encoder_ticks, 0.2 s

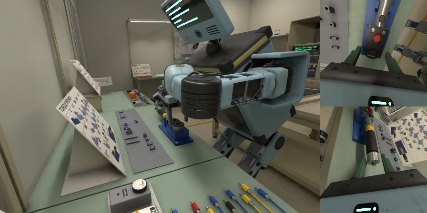R joints 121 109 -122 139 -34 26 -145, 326 -268 56, 42 82 -39, 68 0 73, 43. L joints 121 15 -85 125 91 -95 21, 328 11 86, 0 1 -100, -100 0 0, 70. Torso joints 328. Base. Camera 631 651 368, -31 -91 -28, -94 34 -6
3421,3291,664,3627,1658,2346,398,43,3425,2213,1077,3472,3087,970,2285,70,328,0,0,2048

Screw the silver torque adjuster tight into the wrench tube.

3421,3291,664,3627,1658,2346,398,43,3414,2215,1066,3471,3070,977,2276,65,328,0,0,2048
